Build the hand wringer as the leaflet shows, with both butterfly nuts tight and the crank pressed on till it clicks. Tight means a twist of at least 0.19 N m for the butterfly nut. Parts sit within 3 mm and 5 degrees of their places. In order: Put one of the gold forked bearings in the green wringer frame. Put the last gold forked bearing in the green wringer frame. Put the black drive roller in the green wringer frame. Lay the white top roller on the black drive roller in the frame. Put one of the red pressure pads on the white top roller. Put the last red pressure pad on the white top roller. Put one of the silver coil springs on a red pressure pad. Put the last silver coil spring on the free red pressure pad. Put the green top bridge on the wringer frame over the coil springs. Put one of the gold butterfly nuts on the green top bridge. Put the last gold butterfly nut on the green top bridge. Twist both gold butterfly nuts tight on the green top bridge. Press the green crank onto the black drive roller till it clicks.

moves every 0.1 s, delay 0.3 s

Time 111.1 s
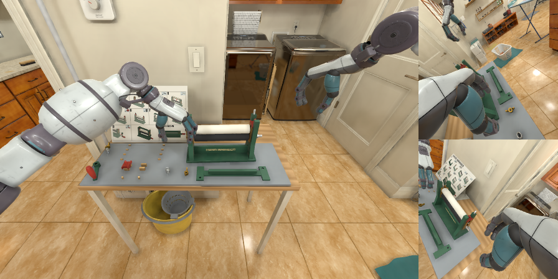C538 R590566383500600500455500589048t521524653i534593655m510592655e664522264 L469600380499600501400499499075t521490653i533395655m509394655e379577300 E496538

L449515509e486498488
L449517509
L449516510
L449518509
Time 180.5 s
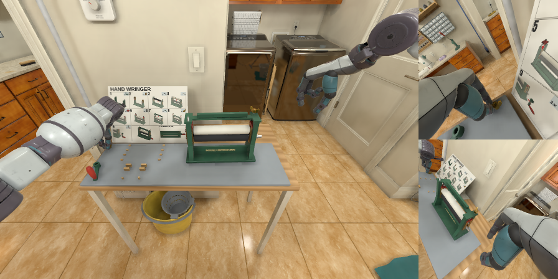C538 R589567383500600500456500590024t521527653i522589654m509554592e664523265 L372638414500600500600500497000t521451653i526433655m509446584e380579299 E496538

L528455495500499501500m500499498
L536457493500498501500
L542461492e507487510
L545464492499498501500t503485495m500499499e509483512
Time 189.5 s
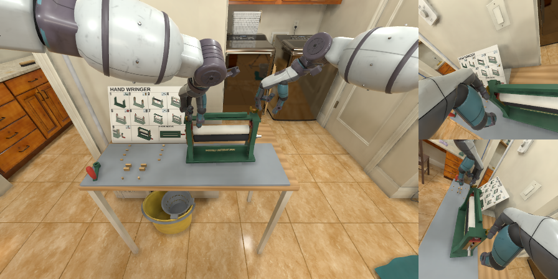C538 R563582407499600500410499544023t521527653i522588655m509554593e641527300 L488583386500600500562500422023t521472653i523413654m509445592e407496312 E496538

R483501509i499502500 L496501519500503500500i499498501e500504502
R489502515 L502502519500503500500i500498500e505504504
R496501519 L510500516e511502506
R503502519i499503500 L516500511500502500500i500499500e512504507
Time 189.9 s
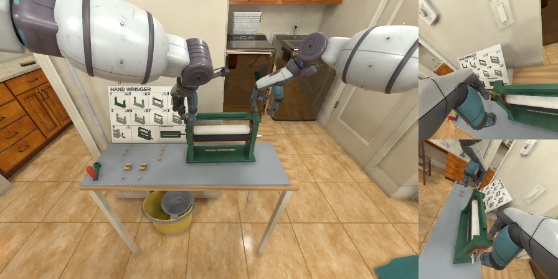C538 R556582404500600500410500543022t521527653i522585654m509554593e640526301 L481583389500600500559500420023t521472653i522413655m509445592e402496310 E496538

R510501516501500500500 L519499503501503500500e511500505
R515500511 L518499496501503500500e509498503
R518499503 L514499488501503500500e504496500
R520500496i500499500 L508500483500503500500i500502499e496497497
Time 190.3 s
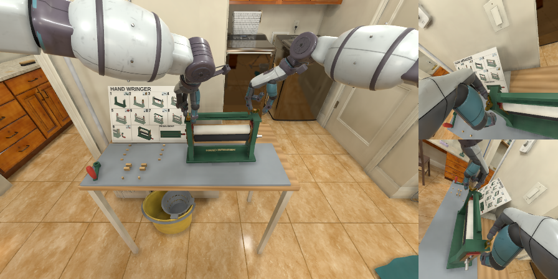C538 R554582410500600499410500543023t521527653i522587655m509554593e635526306 L484583395500600499557499418024t521472653i522411655m509445592e406498312 E496538

R517499490 L502499481500503499500e491495494
R511499485i500498500 L495500482i500503499e487497493
R503500481500499500500i500497500 L488500486499502500500e484499492
R495500481 L482501490499503500500e482500491
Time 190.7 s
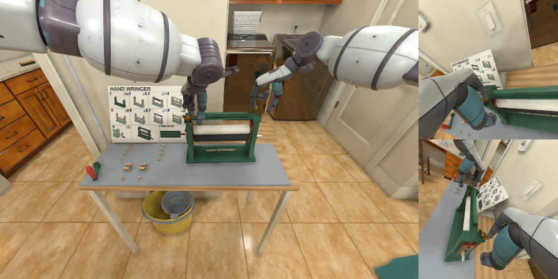C538 R560582412499600500410500543025t521527653i522591655m509554593e636527304 L490583391500600500553500415025t521472653i522409655m509445592e408497312 E496538

R488501485i500497500 L480501498500503500500
R483500491 L481501506500502500500
R481501499 L485501513499502500500i499499501
R482502507i500501500 L491501517499502500500
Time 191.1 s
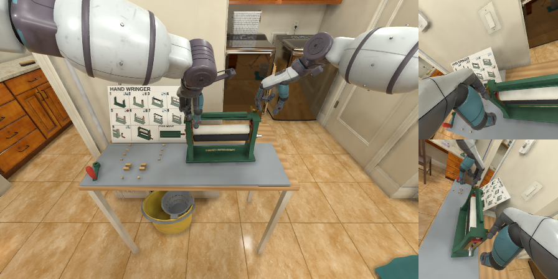C538 R562582406499600500410499543023t521527653i522588655m509554593e641527299 L486583385500600500549500413023t521472653i523413654m509445592e401496309 E496538

R486502514 L499500519500502500500i499498501
R492501518i499503500e485498514 L507501517500503500500
R499499518e486497513 L513500512501503500500
R506499517i499503500 L515500507501502500500
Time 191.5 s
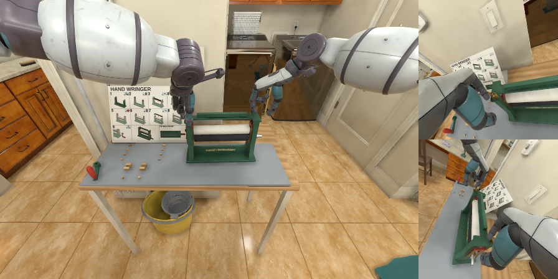C538 R555582405500600500409500542022t521527653i522586655m509554593e640527301 L480583390500600499546499411023t521472653i522413655m509445592e397498307 E496538

R506499511 L511500502
L505500500500501500500
L501500500i500501499
hold
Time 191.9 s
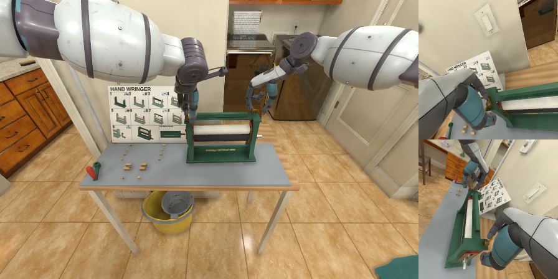C538 R554583412499600500409500542023t521527653i522588655m509554593e635527306 L484583395500600500543500410024t521472653i522411655m509445592e401499310 E496538

R501500500 L501500499
R508501502i500499500 L507500496500501500500e503497500
R516501503 L512500492500502500500e505495500
R520500499 L512500487500503500500e502496499
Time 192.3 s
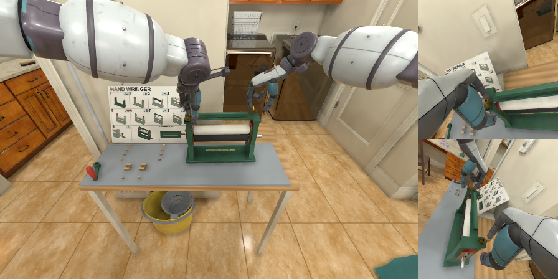C538 R555582413499600500409500542024t521527653i522590655m509554593e634527307 L485583395500600499543500409024t521472653i522411655m509445592e402499310 E496538

R518499493500499500500i500498500 L507500483500503500500i500502500e495496496
R512500486 L498500481500502500500
R505500482i500497500 L490499481500502500500i500503500
R498500481 L484500487500502500500
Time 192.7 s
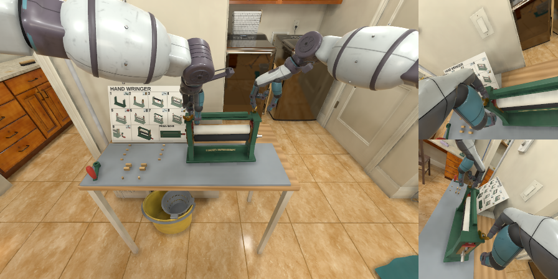C538 R560582413499600500409500542024t521527653i522590655m509554593e636527305 L489583392500600500540499408024t521472653i522410655m509445592e403497310 E496538

R490499483 L481500495500503500500
R485500489i500498499e502495497 L480501503499503500500
R482501496 L483502509e489501494
R481501504i500501500 L489501515499502499500i499498500e496501498
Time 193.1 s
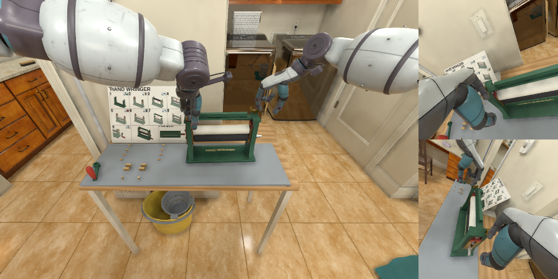C538 R563583407500600500409500542023t521527653i522588655m509554593e641528300 L486583385500600500537500407023t521472653i522413655m509445592e397497307 E496538

R484501510 L495500518500503500500
R490501516i499503500 L503500518500503500500i499497500
R496500519i499503500 L510500515500502500500
R504500518i499503500 L516500510500502500500i499497500
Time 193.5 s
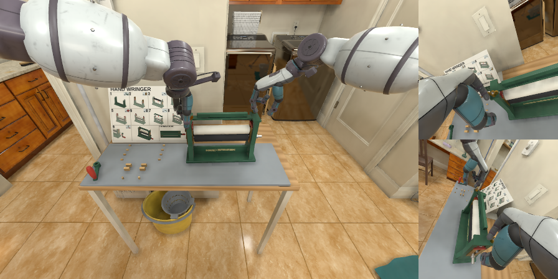C538 R556582404500600500409500542022t521527653i523585654m509554593e640526301 L479583388500600499533499406022t521472653i522414654m509445592e392498305 E496538

R511501515 L518500504501502500500
R517501510i500502500 L519500495
R518500503 L516500489e508495502
R517500495e509498492 L509500484i500502500e501494498
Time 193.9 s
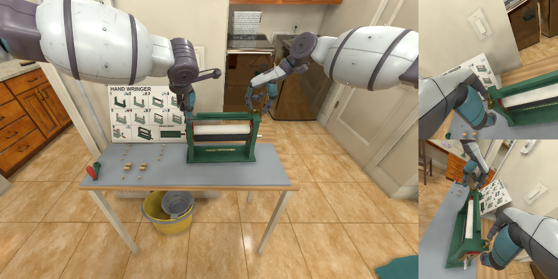C538 R554583411500600499409500541023t521527653i522588654m509554593e635527306 L482583394500600499530499405024t521472653i522411655m509445592e396499307 E496538

R515500488i500498500 L502500481e496496496
R509499483 L494499482i500503500e489497493
R503500480i500496500 L487500484i500504500e486498491
R495500482 L482500491e484499490
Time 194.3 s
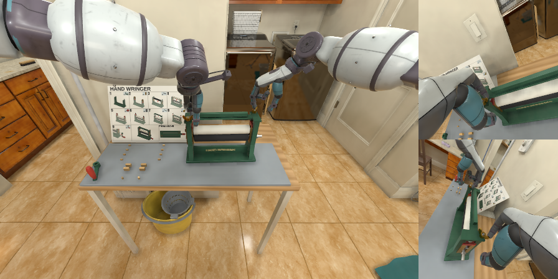C538 R561583413499600499409500542025t521527653i522591655m509554593e636528305 L488583390500600500529500404025t521472653i522409655m509445592e398498308 E496538

R488501486 L481501498i500502500e485500491
R482499493i500499500 L482500508
R480500499i500500501 L486501514
R481502506 L492502518
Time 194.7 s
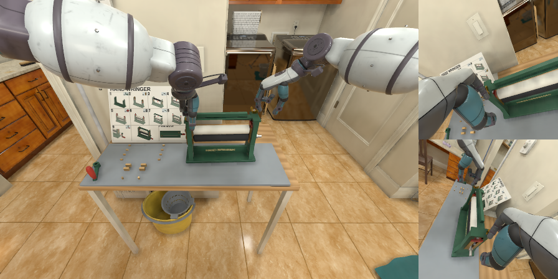C538 R562583406500600500409500542023t521527653i522588655m509554593e641527300 L484583384500600500529500404023t521472653i522413655m509445592e393497305 E496538

R486502513 L500501519i499498500
R493500517i499502500 L508501517
R500499518 L514501513i499497500
R505500514 L515500507e514497507
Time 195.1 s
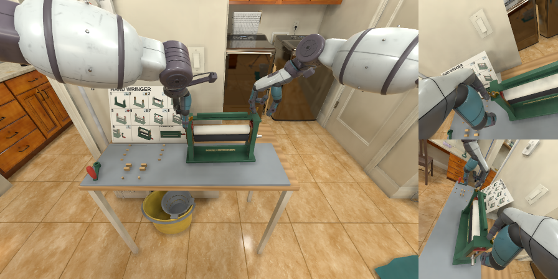C538 R555583405500600500409500542022t521527653i522586655m509554593e640527302 L478583389500600500529500404022t521472653i522414655m509445592e391499304 E496538

R506500509i499502499 L511500503
R501500503 L503499502
R494500499e498495501 L495500503
R490500498 L492500506i500501499
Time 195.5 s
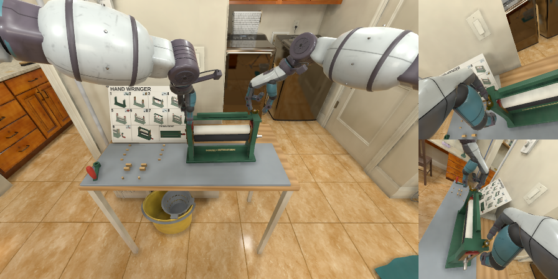C538 R554583411499600499409500541023t521527653i522588655m509554593e635528306 L483584394500600499529499404024t521472653i522411655m509445592e396500307 E496538

R490500498i500499500 L493501507i500501500
R494502499
hold
hold
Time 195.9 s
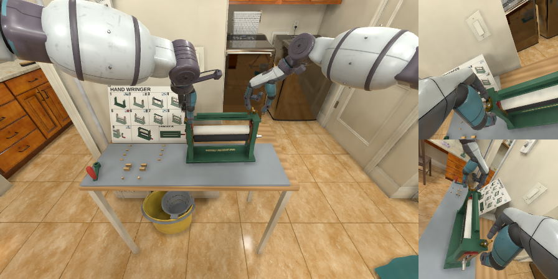C538 R552583412499600500409500542024t521527653i522589654m509554593e634527307 L482584396500600500529500404024t521472653i522411655m509445592e396500308 E496538

hold
hold
hold
R500501500t500501500 Lt500499500i500503500
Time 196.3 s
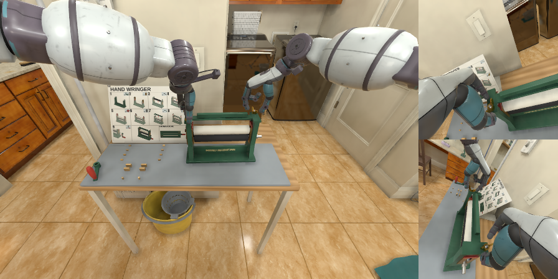C538 R551584411500600500409500542023t521527653i522588654m509554593e633527307 L481584397500600500529500404024t521472653i522411655m509445592e396500308 E496538

R500502500t500504500i500496500 L500501500t500495500i501506500
Rt500508500i501493500 L500502500t500492500i501509500
R500501500500501500500t500510500i501490500 L500502500500502500500t500489500i501511500
R500501500500508500500t500510500i501489500 L500502500500508500500t500489500i501511500
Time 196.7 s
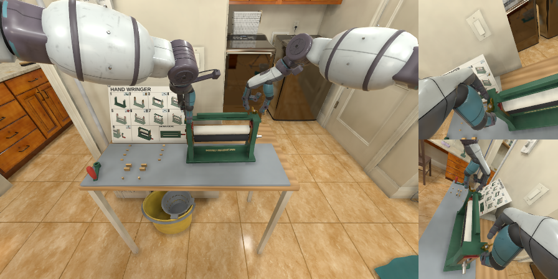C538 R551584411500600500409500542023t521527653i522588654m509554593e633527307 L481584397500600500529500404024t521472653i522412655m509445592e396500308 E496538

R501501500500515500500t500509500i501491500 L500501500500515500500t500491500i501506500
R500499499500518500500t500501500i500498500 L499500500500519500500t500501500i500501500
R500499499500519500500t501506498i501493498m500500497e506485491 L499500500500519499500t500497498i501506498m500501499e484505492
R500500500500520500500t502511496i502488496m500499496 L499500501500519499500t499491497i502513496m500501496
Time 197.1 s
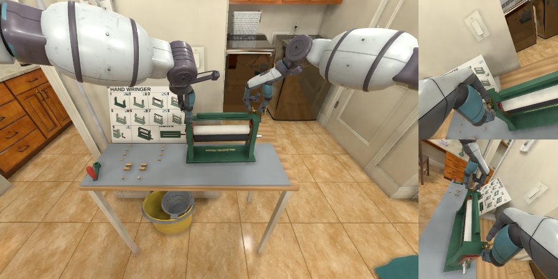C538 R551584412500600500411500546009t522537653i523579655m509554593e634527307 L481585397500600500524500403007t522462653i523423655m509445592e394501307 E496538

R500500500500520500500t503514496i502487496 L500500501500520499500t499484495i503519494
R499499500501519499500t503512497m500500496 L501500501500520500500m500500496
R499499500501518499500t504506499i501494498m500500496 L501499501500519499500m500500496
R500499500500514500500t505503500i500498499m500500496 L501499500500515499500m500500496e490506495
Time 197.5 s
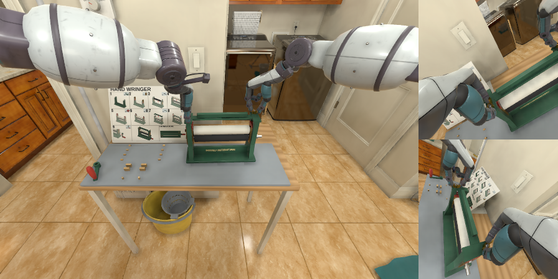C538 R551584411499600499427500569003t519540652i524574654m509554590e637521303 L481585397500600500497500400007t526462653i523423655m509446591e388503305 E496538

R500500499500510500500m500501498e499491498 L500500500500510499500m500500496
R500501499500507500500 L500500500500508500500
R500500499500507499500 L500500500500507500500m500500496
R500501499500507499500t505503500i500498500m500500501 L500500501500507499500
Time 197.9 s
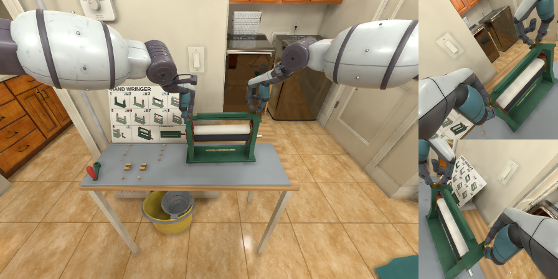C538 R551584412499600500446500584000t517542652i525571653m509554586e637516301 L481585397500600500472500404003t525460653i524427655m509446586e384507303 E496538

R500501499500508500500 L500500500500508499500m500500496
R500500499500512500500e496489500 L500500500500512500500
R500501499500517500500 L500500501500517500500m500499498
R499501499500519499500 L500500501500519499500e495511500
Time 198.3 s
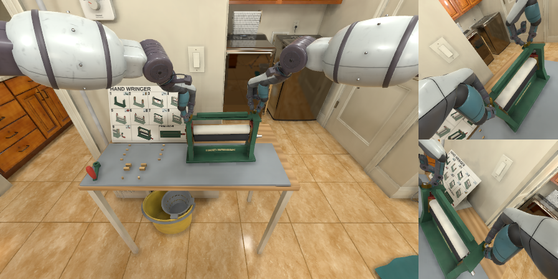C538 R551583411500600500455500590001t517542652i525572653m509555585e636514301 L481584397500600500462500407003t526460653i524427655m509446582e382508302 E496538

R499501499500520499500 L499500501500520499500
R500501500499520499500 L500500501500520500500
R500501500499520500500 L500500501500520500500
R500501500500520499500 L500500501500520499500
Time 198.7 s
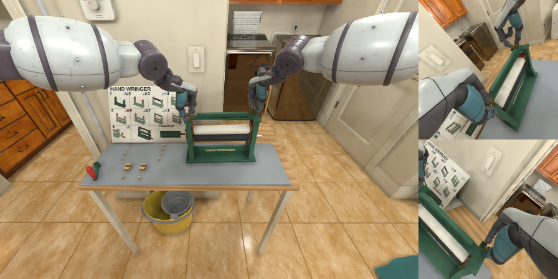C538 R551583411499600500475500597000t516543652i525572654m509554585e635510301 L481585397500600500443500418003t527460653i524427655m509445579e380512302 E496538

R499501499500519499500e486491508 L500500500500519499500
R499501499500513499500 L500500500500513500500
Lt491487496
hold
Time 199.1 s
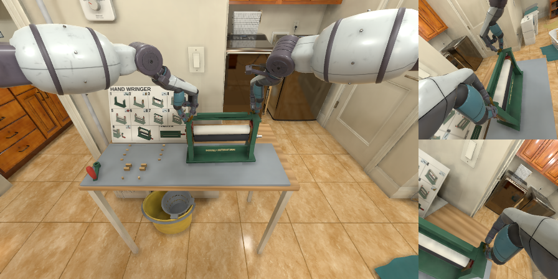C538 R551584412499600500503500600000t514542652i525572654m509554585e631507304 L481585398500600500423500437003t530459653i524427655m509445579e379520304 E496538

hold
R500501499499488500500i499498500m500500502 L500500500499488500500t494494499i501508498e499485497
R500501499499475500500t509497501i499504501m500500504 L500500500499475500500t501500500i500501500
R501501499500470500500t508491502i498511501m500500506e516512491 L501500500500470500500t501501500i500499500
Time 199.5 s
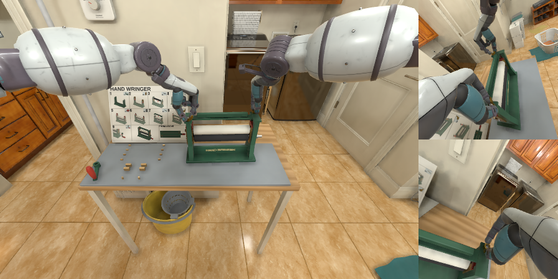C538 R551583411500600500514500599001t513542652i525572654m509554585e628505305 L481584398500600500416500445003t531459653i524427655m509445579e379523304 E496538

R502500500500475500500t506488501i498512500m500500503 L501499500501475500500i500498500
R501497502500482501500t503490501i498511500m500500503 L501497500501483500500t501500500
R501491502500490501500t501495500i499505500 L499491500500491500500t500501500i500498500
R501484501 L497483500t499505500i499495500m500500501e500489496
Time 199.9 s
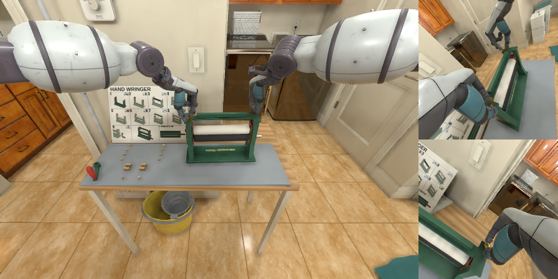C538 R551584411500600500485500599005t519539653i524576655m509554589e633508303 L481585398500600499436499423005t531461653i524426655m509445579e380514303 E496538

R506474494500498500500e506491491 L482485499500501500500t495509500i498490500m500500502e490495490
R515468486500497500500i500499500e513490483 L462496497500505500500t493512500i498487500m500501509e476506483
R525470479500497501500e523496474 L447508496500507500500t492513500i498487500m500501506e467517479
R533478474499497500500e529503469 L443516497500507500500t495513500i499488500m500503506e466522476
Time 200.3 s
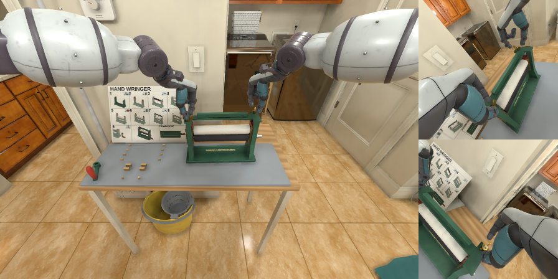C538 R551580411500600500468500595019t521530653i522586655m509554592e635510300 L481581398500600500449500414007t531462653i524424655m509445579e381508301 E496538

R539486472499496500500e532508466 L445520497500506500500t496512500i499489500m500500507e470524476
R542491471499496500500e531511464 L448520498500507500500t498512500i500489500e471522478
R542492471499496500500t500501500e530513463 L448519498500507500500t499512500i500489500e476521479
R540495469499496500500e528518464 L447521497499506500500t500512500i500489500e478523480
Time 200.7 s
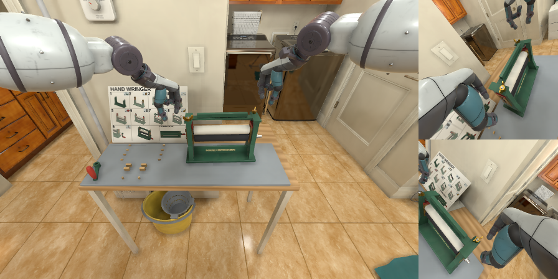C538 R561568404500600501464499593019t521530653i522585655m509554592e644508291 L462582397500600500443500418029t523477653i522408655m509446586e369514293 E496538

R536496472499496500500e525525468 L446521498499506500500t500512500i500489500e482523481
R531500478499497500500 L446522499500507500500t500511500i500489500e483521482
R524504485499498500500 L446524499500507500500t500511500i500489500e486520485
R516505490 L447523499500506500500t500510500i500489500
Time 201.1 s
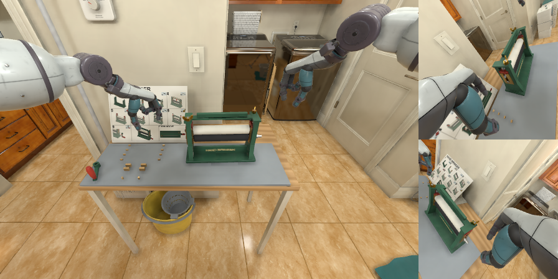C538 R578565391500600501459499591019t521531653i522585655m509554592e657514275 L439591396500600500435500424051t522491653i521394655m509446592e358523284 E496538

R508504494499499500500 L447524498499506501500t500506500
R503503498 L447525495499507501500t500502500e491519488
L447525495500507500500e493515491
L447525496500506500500
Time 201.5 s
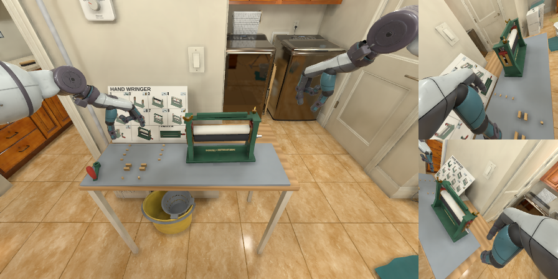C538 R588565384499600501456499590018t521531653i522585655m509554592e663521265 L416600395501600501428501431072t521505653i521380655m509446592e351532276 E496538

L449527496500506500500
L450531495500507500500
L457531494500506501500e500514501
L465530493499505501500
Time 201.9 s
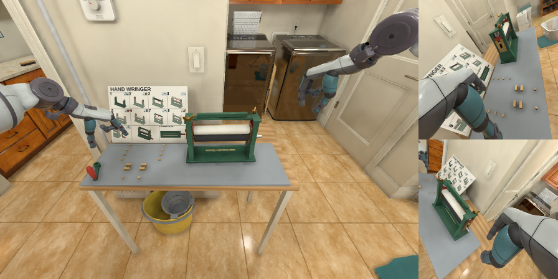C538 R589566383499600500455500589018t521531653i522585655m509554592e664522265 L394611394501600500421501439076t521507653i521376655m509446592e348540272 E496538

L477525493500504501500
L487521493500503501500
L495511496
hold
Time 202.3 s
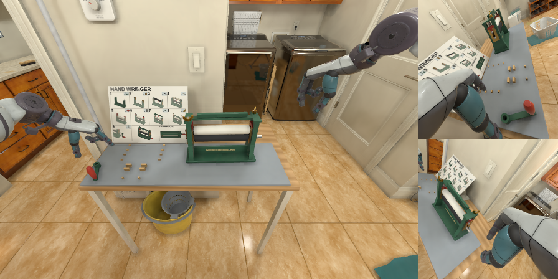C538 R589566383499600500455500589018t521531653i522585655m509554592e664522265 L376624391501600500416501446076t521507653i521376655m509446592e348547271 E496538

hold
R500500500
hold
hold
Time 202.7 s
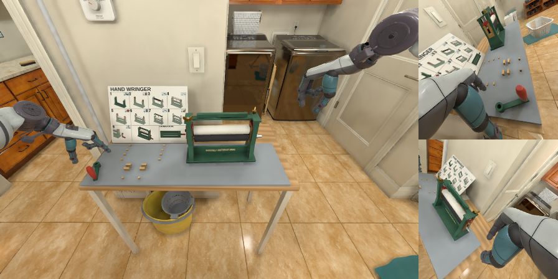C538 R589566383499600500455500589018t521531653i522585655m509554592e664522265 L372630389500600500414500448076t521507653i521376655m509446592e347550271 E496538

Lt500501500i502499500m499500508
Lt500503500i507496500m498491532
Lt500505499i508495499m498461555
Lt500505498i508495499m500432551
Lt500503499i506496499m502439529
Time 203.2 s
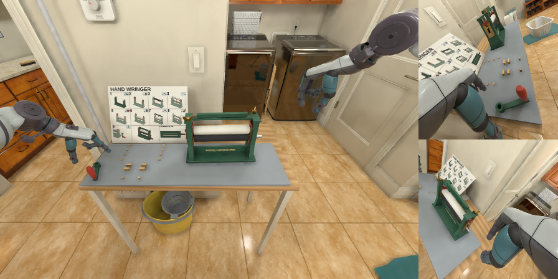C538 R589566383499600500455500589018t521531653i522585655m509554592e664522265 L372629389500600500414500448076t521508653i522376655m509446594e347550271 E496538

Lm503459507
Lm502483500
hold
Lm500497500
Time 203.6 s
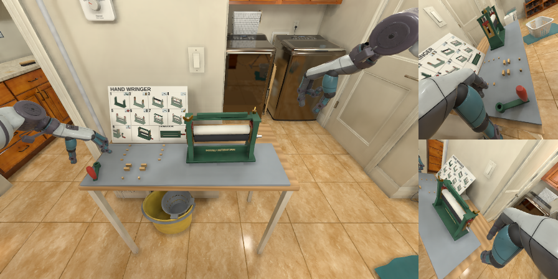C538 R589566383499600500455500589018t521531653i522585655m509554592e664522265 L372629389500600500414500448113t521513652i531372654m508387655e347550271 E496538

L500501500t500494502i501502501m500501500
L502505497t500491502i501505501m500505500
L505510494t500488501i500508500m500508500
L507515492t500488500i500509500m500510500
